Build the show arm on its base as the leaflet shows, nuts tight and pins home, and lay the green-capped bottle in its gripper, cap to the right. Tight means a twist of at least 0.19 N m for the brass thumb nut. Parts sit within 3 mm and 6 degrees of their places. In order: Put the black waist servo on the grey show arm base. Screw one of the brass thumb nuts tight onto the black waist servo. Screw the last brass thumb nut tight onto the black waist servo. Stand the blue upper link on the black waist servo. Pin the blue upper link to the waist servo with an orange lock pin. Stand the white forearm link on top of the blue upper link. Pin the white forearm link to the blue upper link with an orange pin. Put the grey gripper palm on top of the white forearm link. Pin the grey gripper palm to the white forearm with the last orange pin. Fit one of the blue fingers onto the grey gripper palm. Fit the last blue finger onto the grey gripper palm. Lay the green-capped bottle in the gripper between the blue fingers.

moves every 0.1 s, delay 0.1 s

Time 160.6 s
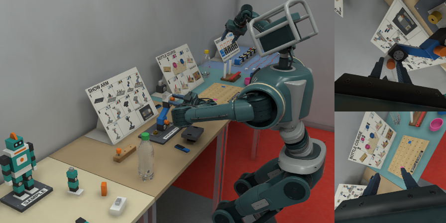C524 R586614746469581549595526517057e663616722 L504671666412502548458548423035e515653574

L514500492
L522497487498501500540e499499498
L525493484494504499540e495492493
L521486484488509499540e490482484
L513480486482513498540e486470475
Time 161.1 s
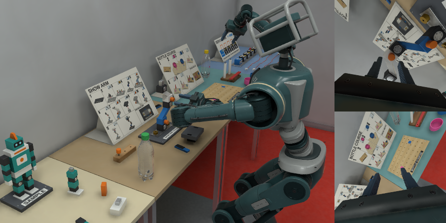C524 R586614746469582549595526517057e663616722 L514670660415506552455543422049e515652573

L506476487478516498540e485459467
L505476485476518498540
L506480480477520498533
L507485475478521498500
L507492471478522499500
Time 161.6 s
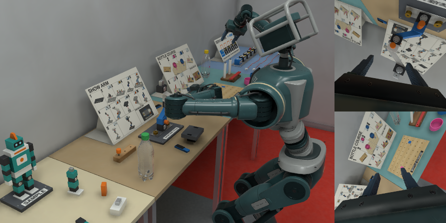C524 R586614746469582549595526517057e663616722 L518659651435533569432514428094e508633554

L507499468480523499500
L507507468481524499500e514477440
L508516472483525500500e516483451
L508525478484526500500
L507533484485527499500
